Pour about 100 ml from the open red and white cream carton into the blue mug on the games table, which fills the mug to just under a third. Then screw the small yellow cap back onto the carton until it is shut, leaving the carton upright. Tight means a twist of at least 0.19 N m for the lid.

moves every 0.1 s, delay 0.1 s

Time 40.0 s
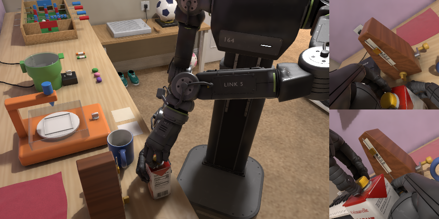C538 R496644365537520410408500462049t513508604i518570605m504570605r490571602l478570592e518634486 L496629365501600500564500577021t513478604i520446606m506444605r492466555l482467550e586571376

L501499501500508500500t503476492i498514495m499511496l500500498
L501499501500516500500i498515495r500500498l500500498
L502499501500522500500t504475491m500511495r500500498
L502499500500525500500t503475491r500500498l501500498
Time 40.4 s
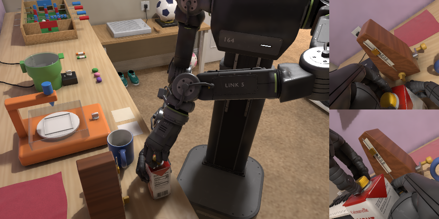C538 R496643365537520410408500462049t513508604i518570605m504570605r490571602l478570592e518634486 L496629365501600499571500570019t513478604i521447606m505445605r492466552l482467547e587571375

L502499500500526500500r500500498
L501499500501527500500r500500498l500500498
L501499501501527501500t503473489i496515494r500500498e508499496
L501499501501527501500t503471488i496517494m499512495r500499498l500500498
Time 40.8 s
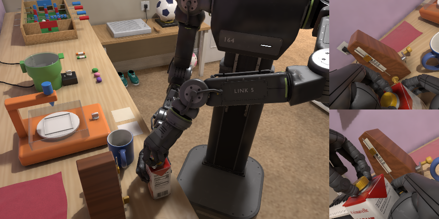C538 R496644365537520409408500462049t513508604i518570605m504570605r490571602l478570592e518634486 L496629365501600500588499548019t513478604i522447606m505446605r492467550l482467545e591571373

Rt503535491i499481497r500496500 L501499501500526501500l500499499
L501499501500526500500l500499499
L501499501500526500500r499499499
L501499501500526500500
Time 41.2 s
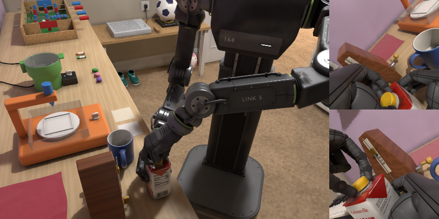C538 R496643365537520409408500462050t513508604i517570605m504570605r490571602l478570592e518634486 L496629365501600500598499521019t515477604i521446606m504446605r492466548l482466543e592571373

L501499501500522501500t501471488i496519493l500499499
L502500501500517501500t500470487i496520492m500512494r500499499
L502499501500512500500
L502499501500510500500t498470487
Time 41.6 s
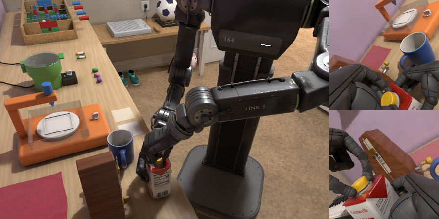C538 R496643365537520409407500462050t513508604i517570605m504570605r490570602l478570592e518634486 L496629365500600500600500499018t517477604i520446606m504447604r491465547l482465543e592573373

R501499501500500500500 L501499501500499500500
hold
hold
Lt497470487m501511495
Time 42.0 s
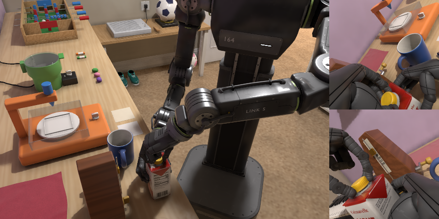C538 R496643365537520409407500462049t513508604i517570605m504570605r490570602l478570592e519634486 L496629365500600500600500498018t517477604i520446606m504447604r492464547l482465542e592573373

hold
L501499501500501500500
L501499501500506500500t496470487
L501499501500511500500
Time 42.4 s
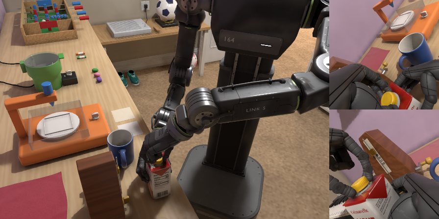C538 R496643365537520409407500462049t513508604i517570605m504570605r490570602l478570592e519634486 L496629364500600500600500498018t516477604i521446606m505447604r492464547l482465542e592573373

Rl499498501 L501499501500516500500
L501499501500518500500
L501499501500519501500
Rl501500500 L501499501500518501500t494470486m500511495
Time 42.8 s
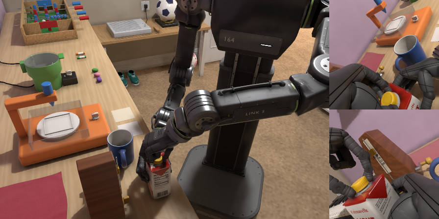C538 R496643365537520409407500463049t513508604i517570605m504570605r490570602l477569592e519634486 L496629364501600500599499483018t517477604i521446606m505447604r492464547l482465542e590575375

L501499502500514501500
hold
hold
R501499501500500500500 L501499501500500500500
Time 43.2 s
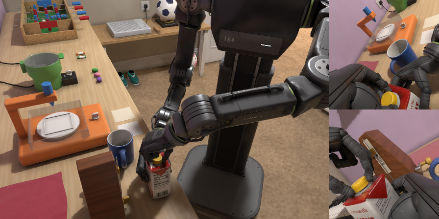C538 R496643365536520409407500463049t514508604i517570605m504570605r490570602l478570592e519634486 L496629365500600500595500470018t517477604i520446606m505447604r492464547l482465542e588576376

hold
Lt493470487i497520492
hold
hold
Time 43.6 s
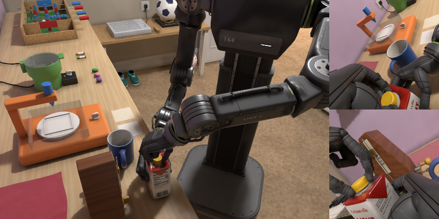C538 R496643365536520409407500464049t514508604i517570605m504570605r490570602l478570592e520634486 L496629365500600501596500471018t516477604i521446606m505447604r492464547l482465542e588576376

L502499501500497500500
L502499500499480500500t492470486i495518492
L502499500500461500500
L502499501500462501500
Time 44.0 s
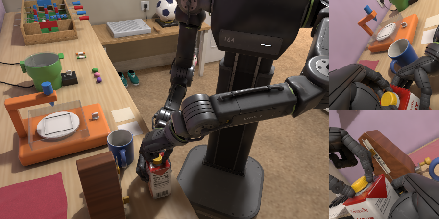C538 R496643365536520409407500464049t514508604i517570605m503570605r490570602l478570592e520634486 L496629364501600500598499481018t514477604i521446606m505446605r492464547l482465542e590575374

Rt500535491r500497500l499500500 L502499502501474502500
L501499502t501471488i497517494
hold
hold
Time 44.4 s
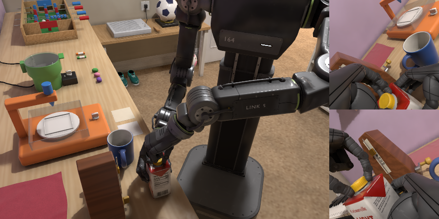C538 R496643365536520409407500463049t514508604i517570605m503570605r490570602l477570592e520634486 L496629365499600501600501510018t506476603i520448605m506444605r492464547l482465542e593573373

Lt505471489m499515494
Rt499529494i500484498m501491498 Lt504476492i498513495m499512495
Rt499511499i500494500m500496500r500499500 Lt501490498i499505499m500505499
Rt500499500i500501500m500501500r500501500 Lt499500500i500499500m500499500
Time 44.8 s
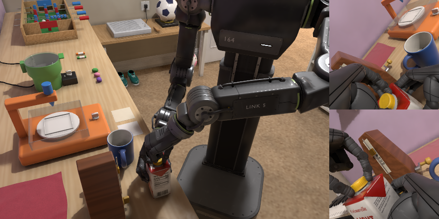C538 R496643365536520409407500463050t514508604i517570605m504570605r489570602l477570592e519634486 L496629365499600501599501510019t507477604i520448605m506444605r492464547l482465542e593573373

Rt500499500i500501500l500502500 Lt499501499i500498500m500498500
Rt500499500i500502500m500502500r500502500 Lt499501499i500498500m500498500
Rt500499500i500502500m500502500r500503500l500503500 Lt499501499i500498500m500498500
Rt500495500i500505500m500505500r500505500l500502500 Lt500504500i499494500m500495500r500500501l500500501
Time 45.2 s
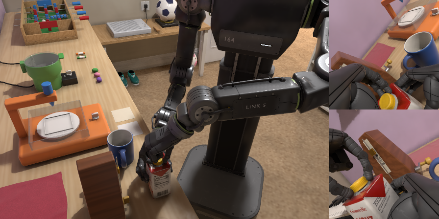C538 R496643365536520409407500463055t514506604i517573605m503572605r489572602l477572592e519634486 L496629365499600501600501510024t507480603i520445606m506442605r492464547l482465542e593573373

Rt499490499i500510500m500510500r500510500l500507498 Lt503509501i499488500m500490500r500500503l500501503
Rt499487500i500511501m500514500r500511500l500511496 Lt504511501i500486500m500488500r500501503l501503503
Rt499490499i501510499r500512500l500510496 Lt505509501m500492500r500502506l500501503
Ri501504500m500505500r500506500l500507497 Lt503505500m500497500r500501504
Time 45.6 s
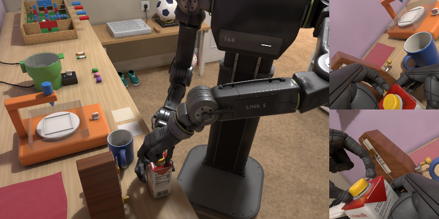C538 R496643365536520409407500463077t513494604i517584605m503584606r489583602l477581589e519634486 L496629365499600501600501510044t510489604i520433606m506431605r492465550l482467545e593573373

Rt500499500 Lt502501500l500500502
Rl500502499 L501498501t501500500r500500502
L501492500
L501484500r500500502l500500501
